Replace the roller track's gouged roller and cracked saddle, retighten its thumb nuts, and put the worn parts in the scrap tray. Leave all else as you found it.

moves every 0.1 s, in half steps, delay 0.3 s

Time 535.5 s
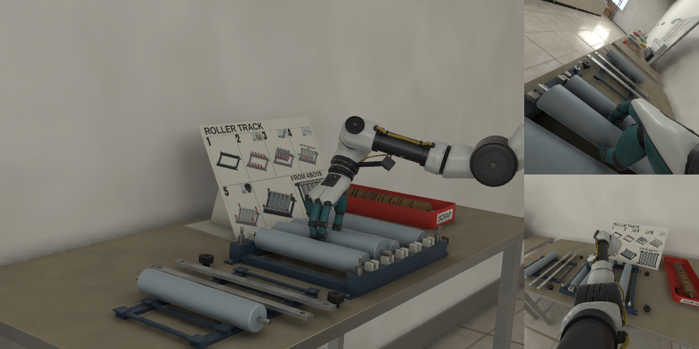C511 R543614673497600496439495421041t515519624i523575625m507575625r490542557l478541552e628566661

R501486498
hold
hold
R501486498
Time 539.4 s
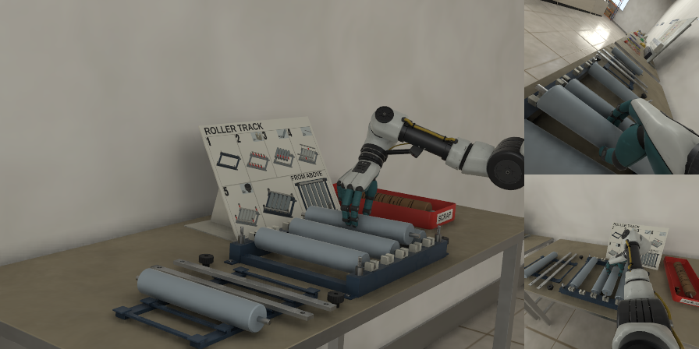C511 R563611698498600496439496421041t515519624i523575625m506575625r490542556l478542551e643570679

R501506498
R501506498
R501506498
R503506497
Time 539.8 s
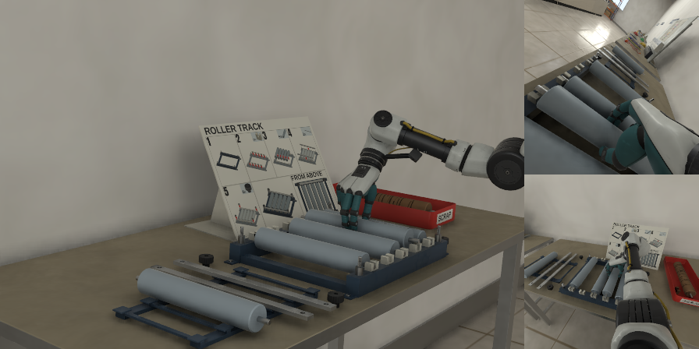C511 R563614698497600496439496421041t515519624i523575625m506575625r490542556l478542551e643570679

R503506497
R503504497
hold
hold
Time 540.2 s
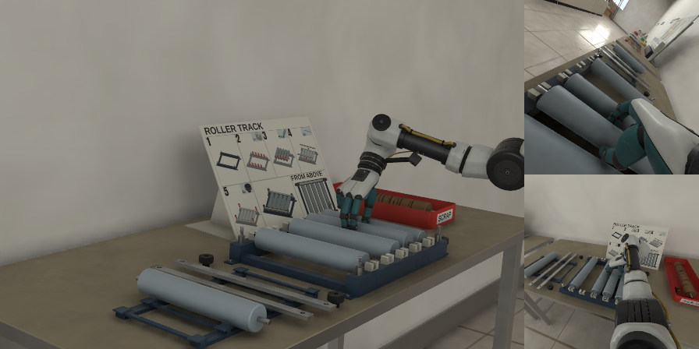C511 R563616698497600496439496421041t515519624i523575625m506575625r490542556l478542551e643570678

Rt501519496i499492499m500491497
R501496496t501500500i500499500m500499500
R501494496t500498500i500502500m500502500
R501488496t500496500i500504500m500504500
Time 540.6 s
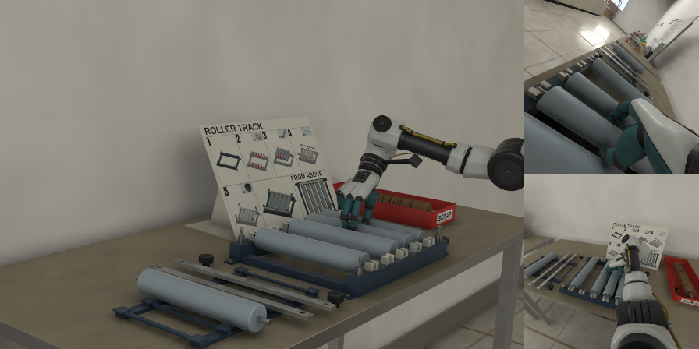C511 R563617698497600496439495421041t514519624i523575625m506575625r490542556l478542551e643570679

R501472498i500505500m500505500
R501454498i500502500
R502442499t500497500i500499500m500501500r500499502l500499502
R502440499t500499500m500499500r500499504l500499503
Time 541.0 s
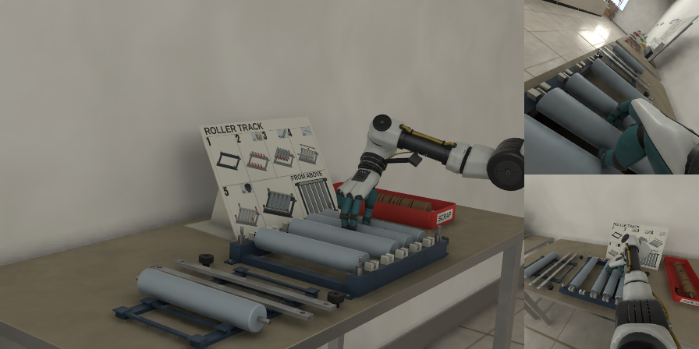C511 R563616698497600496439495421048t514515624i523578625m506578625r490542556l478542551e643570679

R501438498t501500500l501498506
R501442496r500499506l501499503
R501460496t500501500l501498503
Rt500501500r500499505l501499503
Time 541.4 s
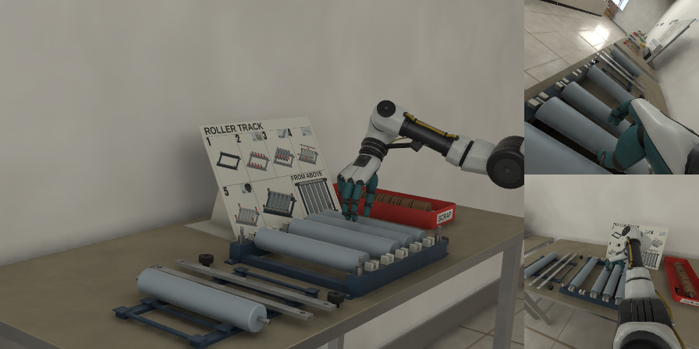C511 R563606698497600497439496421051t514513624i523579625m506579625r490541559l478541553e643569680

Rt500501500r500500502
Rr500500502l500500502
hold
Rl500500501
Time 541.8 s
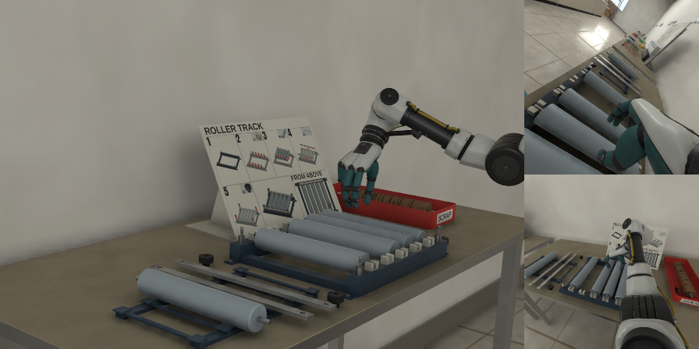C511 R562600698497600497439496421050t515514624i523579625m506579625r490540565l479539558e642568681

hold
B501502501
B506509503
B512519506
B518530509
B524539512
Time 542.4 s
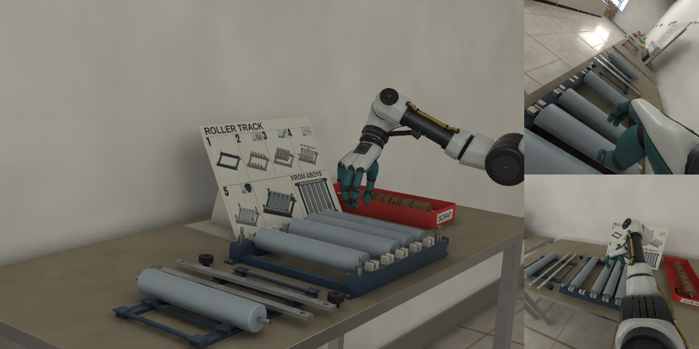C511 R562600698497600496439495421049t515514624i523579625m506579625r490540566l479539560e642568681

B529547514
B532552516
B534555518
B535558518
